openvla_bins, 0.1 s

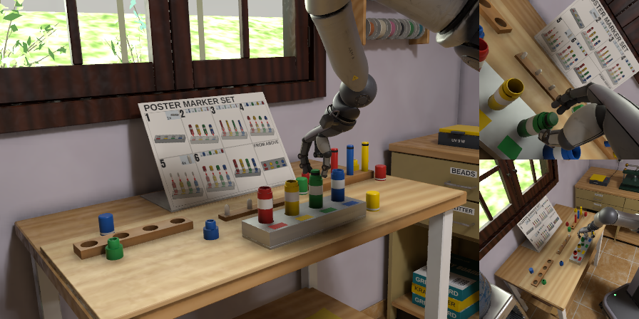R 164 23 999, 2 98 22, -59 -17 79, 35, tips 12 15 105, 20 63 106, 6 63 105, -8 34 55. Base. Camera 365, -4 -98 -21

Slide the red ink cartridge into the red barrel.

128 122 127 128 128 128 111 128 128 128 128 128 128 128 129 128 128 128 128 128 128 128
